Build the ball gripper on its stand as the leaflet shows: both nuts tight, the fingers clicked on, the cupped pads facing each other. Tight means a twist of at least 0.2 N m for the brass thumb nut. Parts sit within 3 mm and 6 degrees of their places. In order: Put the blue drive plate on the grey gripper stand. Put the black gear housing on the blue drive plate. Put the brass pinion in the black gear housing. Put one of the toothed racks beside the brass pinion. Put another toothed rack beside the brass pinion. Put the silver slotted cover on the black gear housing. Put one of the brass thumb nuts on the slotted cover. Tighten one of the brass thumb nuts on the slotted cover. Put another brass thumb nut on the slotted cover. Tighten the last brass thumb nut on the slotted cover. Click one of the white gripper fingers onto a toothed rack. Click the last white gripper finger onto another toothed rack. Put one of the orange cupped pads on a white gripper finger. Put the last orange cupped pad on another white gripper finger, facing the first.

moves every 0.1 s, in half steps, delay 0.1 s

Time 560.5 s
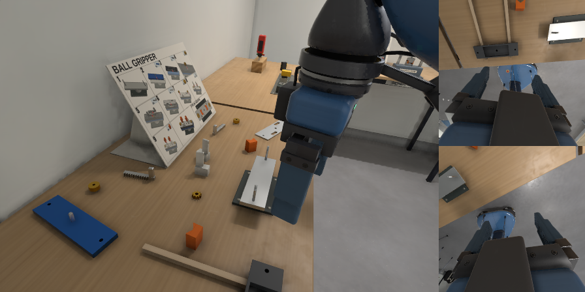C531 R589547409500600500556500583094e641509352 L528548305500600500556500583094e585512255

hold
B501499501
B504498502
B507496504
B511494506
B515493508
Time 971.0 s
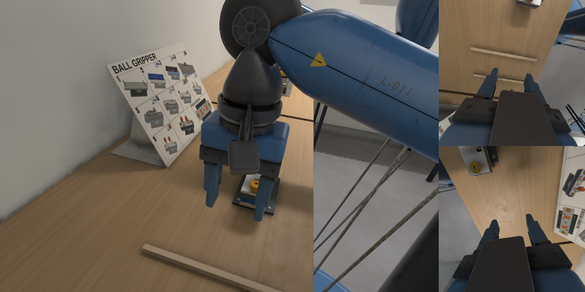C531 R532560422500600499405501532060e603519392 L510561311500600500595500467058e584518285

hold
R499498503
hold
hold
hold
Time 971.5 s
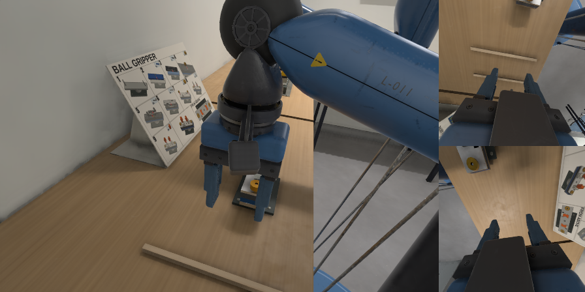C531 R532559424500600500405501532060e603519393 L510561311500600500595500467058e584518285

hold
hold
hold
hold
hold
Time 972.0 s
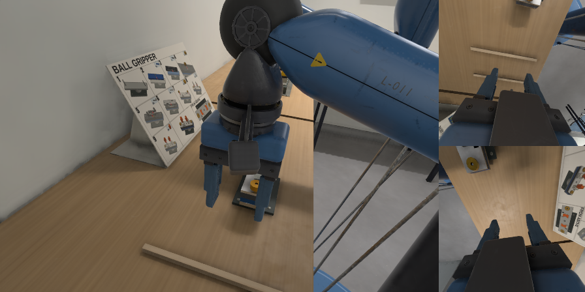C531 R531559423500600500405501532060e603519393 L510561311500600500595500467058e584518285

done
